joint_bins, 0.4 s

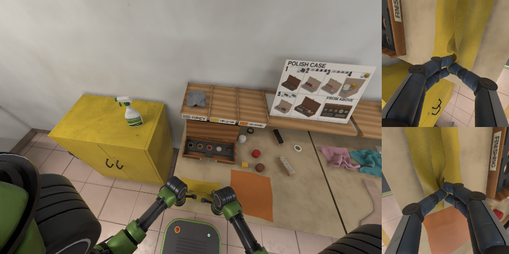R joints -30 -24 107 10 -89 30, 315 -92 888, 49 7 -87, 87 -5 49, 0, tips 0 -6 146, 12 4 148, -12 5 147. L joints -32 -22 106 9 -90 30, 326 82 890, 50 -8 -86, -87 -2 -50, 0, tips 0 15 144, 12 3 145, -12 2 145. Torso joints 814. Base. Camera 104 11 1811, 59 9 -80, 14 -99 0

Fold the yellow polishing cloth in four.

144 146 110 143 115 139 0 128 128 128 128 128 128 128 128 128 145 145 110 145 118 137 0 128 128 128 128 128 128 128 128 128 128 128 128 128
